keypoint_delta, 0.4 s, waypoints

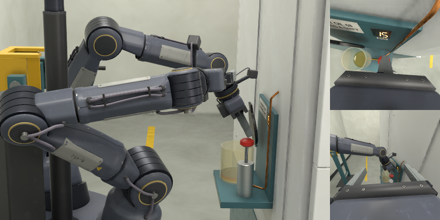R 102 242 1267, 28 7 96, 96 -12 -27, 110. L 244 449 1506, 49 87 3, 6 0 -100, 0. Camera 1542, 0 25 97, 100 -1 0

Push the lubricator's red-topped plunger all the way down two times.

R499500500 L499530500501499500501499500
